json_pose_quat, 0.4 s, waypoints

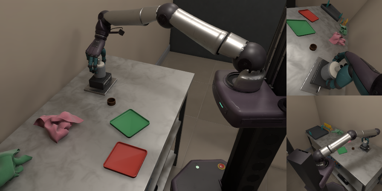R 652 -295 114, 0 -1 -100, 47 88 -1, 66, tips 16 6 125, 24 87 125, 7 87 125, -10 40 66, -22 39 59. Base. Camera 483 784 766, -4 -79 -61, -100 4 2
{"arm": {"position": [0.652, -0.295, 0.114], "rotation": [0.002, 0.242, 0.970, -0.004], "gripper": 0.066, "thumb": [0.016, 0.006, 0.125], "index": [0.024, 0.087, 0.125], "middle": [0.007, 0.087, 0.125], "ring": [-0.010, 0.040, 0.066], "little": [-0.022, 0.039, 0.059]}, "base": [0.000, 0.000, 0.000]}

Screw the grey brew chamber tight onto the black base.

{"arm": {"position": [0.650, -0.295, 0.114], "rotation": [0.001, 0.174, 0.985, -0.003], "ring": [-0.010, 0.040, 0.065], "little": [-0.021, 0.039, 0.059]}}
